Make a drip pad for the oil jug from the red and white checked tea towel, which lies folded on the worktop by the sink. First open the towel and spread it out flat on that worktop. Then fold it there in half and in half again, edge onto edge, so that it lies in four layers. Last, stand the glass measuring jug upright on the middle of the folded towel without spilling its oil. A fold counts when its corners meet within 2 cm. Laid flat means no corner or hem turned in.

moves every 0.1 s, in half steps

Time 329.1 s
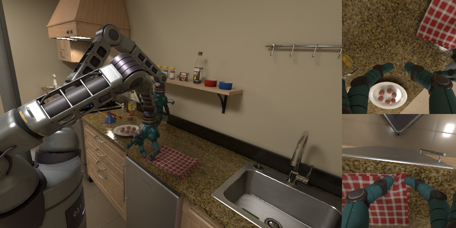C518 R474656512501600499421501562028t500470732i537664707m500527734r463664706e462514416 L483622582500600501474501403030t500530732i537336707m500472734r463336706e411476519

Rt500505500m500495500
R497500497t500505500m500495500
Rt500499500m500495500
Rm500495500
Rt500498500m500495500
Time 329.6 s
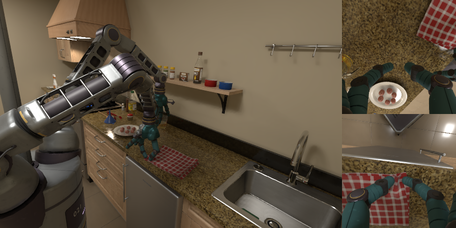C518 R474656512501600500421501561020t500472732i537664707m500520735r463664706e462514416 L483622582500600501474501403030t500530732i537336707m500472734r463336706e411476519

Rm500494500
R497502497m500494500
Rm500494499
Rm500493499
R497500497m500493499
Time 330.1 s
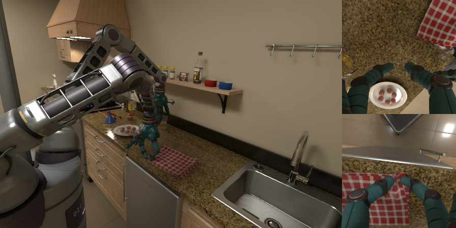C518 R474656512500600500421500561014t500472732i537664707m500514735r463664706e462514416 L483622582500600501474501403030t500530732i537336707m500472734r463336706e411476519

hold
Rm500494500
R499502496m500494500
hold
Rt500505499i500499501m500494497r500498502
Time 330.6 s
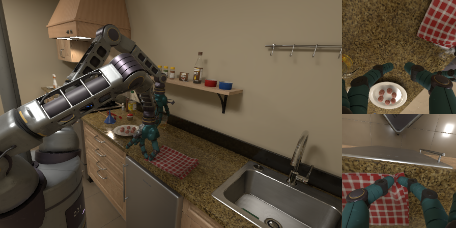C518 R474656512500600500421500561008t500471732i537664707m500508735r463664706e462514416 L483622582500600501474501403030t500530732i537336707m500472734r463336706e411476519

Rt500509497i500494505m500488494r500493506
R499500496t500513496i500489509m500484492r500490508
Ri500490509r500490508
R495500498i500490508r500490508
Rt500509497i500490507r500490507
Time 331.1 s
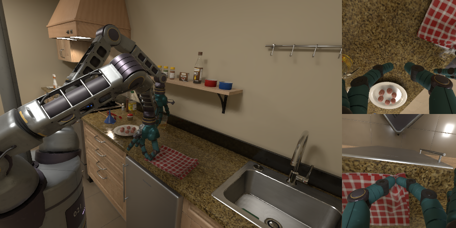C518 R474656512500600500421501561000t500475731i537651717m500503733r463651717e462514416 L483622582500600501474501403030t500530732i537336707m500472734r463336706e411476519

Ri500490507r500489507
Ri500489507r500489507
Ri500489507r500489506
R497496499500500500500i500491505r500490506
R497494499t500507498i500500499m500495497r500499500
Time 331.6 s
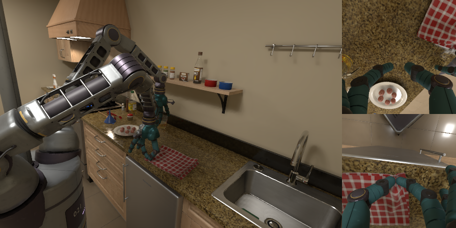C518 R474656512501600500421501561000t500475731i537635727m500503733r463635727e462514416 L483622582500600501474501403030t500530732i537336707m500472734r463336706e411476519

R497492497t500501499i500516489m500510500r500515491
R497486497t500495501i500521486m500522502r500521486
R497480497t500493501i500521485m500524502r500520486
R497474499i500515488m500517502r500515489
R499472498t500497501
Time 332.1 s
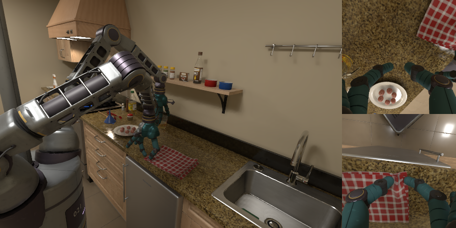C518 R473653512500600500421500561029t500470732i537661709m500527734r463661709e462512415 L483622582500600501474501403030t500530732i537336707m500472734r463336706e411476519

R499468498m500502500r500506495
R499464498
R497450499
R497436499
R497446499
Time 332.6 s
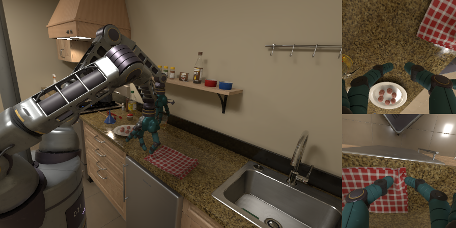C518 R474641512501600500421500561030t500470732i537664707m500528734r463664706e460507412 L483622582500600501474501403030t500530732i537336707m500472734r463336706e411476519

hold
R499496498
hold
hold
Lt500503501i500501501m500498501r500501501
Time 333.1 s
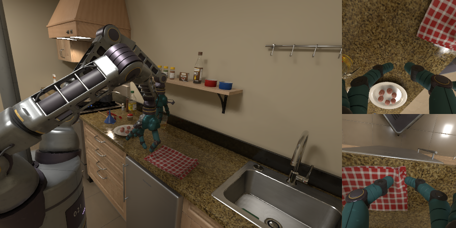C518 R474640512500600500421500561030t500470732i537664707m500528734r463664706e459506412 L484622582500600501474501403030t500530732i537336707m500472734r463336706e411476519

Lt500520507i500510508m500480506r500510509
Lt500545509i500524518m500458507r500526519
Lt500575502i500538523m500433503r500537523
Lt500571495i500531518m500443498r500530518
Lt500549491i500524511m500459494r500524511
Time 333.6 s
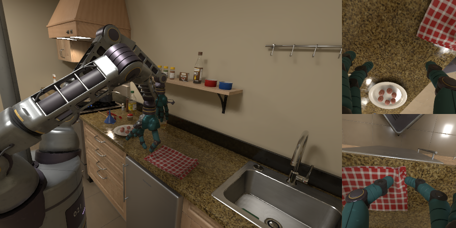C518 R474640512500600500421501561030t500470732i537664707m500528734r463664706e459506412 L483622582500600501474501403172t500604737i537373731m500403740r463372731e411476519

R497496497 Lt500524493i500512505m500474493
hold
Lt500505498i500503501
hold
R504484488 L495496504500496496500t500492499i500505500m500505500r500505500
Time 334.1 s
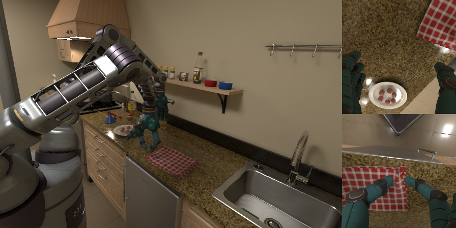C518 R474640512500600500421501561030t500470732i537664707m500528734r463664706e459506412 L484622582500600501474501403202t500619732i537383735m500384734r463383735e411476519

R517454466 L487494522504486488500t500488500i500511500m500511500r500511500
R534432441503500501500 L478490540508474480500t500488500i500512500m500512500r500512500
R546436421 L477488547508470476500t500492500i500511500m500511500r500511500
R554458410 L477488547507470474500t500494500i500511500m500510500r500511500
R560472408 L479492548507470474500t500495500i500504500m500505500r500504500
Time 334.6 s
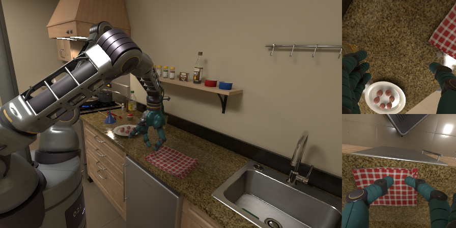C518 R484628495501600502421500561030t500470732i537664707m500528734r463664706e461497396 L480621592516598507497508400173t500603732i537401735m500402735r463401735e404473518

R564478408 L477492549509470473500t500494500i500504500m500504500r500504500
R562478409 L477492547509470473500t500504500i500501500m500501500r500500499
R562478407 L477490547509470473500t500501500i500504500m500504500r500503500
R562476407e515498437 L477490547507470474500t500500499i500502500m500501500
R562478407e513498438 L477490547507470474500t500497500i500500499r500501500
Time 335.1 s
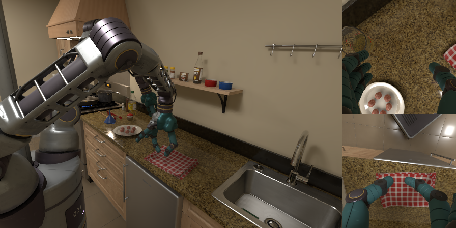C518 R500623473500600501421499561030t500470732i537664707m500528734r463664706e464493376 L476620605533592520525512404168t500602732i537404735m500405735r463404735e396471517

R562480407e510500441 L479490548510470475500t500493500i500502500m500503500r500503500
R560478408e507498444 L479492546510470475500t500497500i500501500m500499500r500501500
R559478410e506500447 L480494544508472476500t500496500i500502500m500502500r500501500
R553480419 L479492542509472478500t500500499i500499500m500499500r500499500
R543484433 L483492534506478481500i500499500
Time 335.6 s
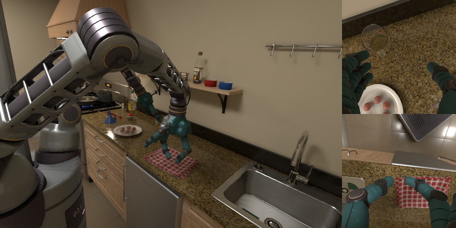C518 R514619451500600501421499561030t500470732i537664707m500528734r463664706e465492359 L472619617544583535550510414163t500597732i537405735m500406735r463405735e389471519

R534486447 L486492526505482485500i500499500m500499500e482508515
R528488455 L487492524505486485500e483508517
R527488458 L491494521506486487500
R524488461 L491492521504488488500
R518490468 L491494516503490490500
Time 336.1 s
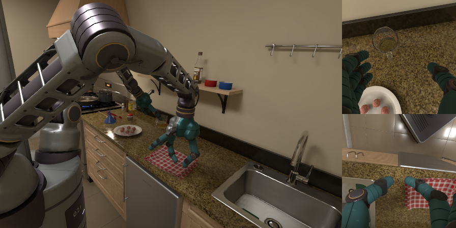C518 R522617440500600501421499561030t500470732i537664707m500528734r463664706e465491352 L470619623547577543561507421164t500598732i537405735m500405735r463405735e384472522

R513492472 L494492513504492492500
R514492474 L491496510502492495500
R516492473 L495496508502492493500
R516492473 L495496508504492492500e508506505
R516492473 L493494511505492492500e514504503
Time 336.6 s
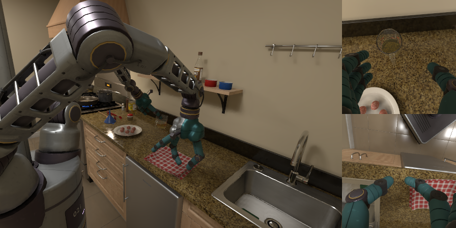C518 R526615434500600500421499561030t500470732i537664707m500528734r463664706e465491348 L469619626548574547566505425164t500598731i537405735m500405735r463405735e383473523

R522490462 L488490519505488490500e520504503
R535484445 L485490529505482485500e527506505
R540484436 L486492533506480483500
R528488454 L489494521507486489500
L493492509
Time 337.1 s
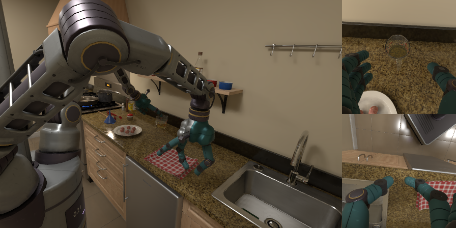C518 R534613423499600501421499561030t500470732i537664707m500528734r463664706e464492342 L467618632549567556575500434164t500598731i537405735m500405735r463405735e387474524

hold
L496496500
L497496499
hold
hold
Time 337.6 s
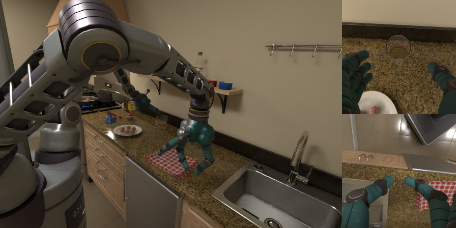C518 R534613423500600500421500561030t500470732i537664707m500528734r463664706e464492342 L467618633549567556575500434164t500598731i537405735m500405735r463405735e387474523

L497492497
hold
hold
hold
L501500502t500499500m500501500
L513518517t500493500i500506500m500506500r500506500
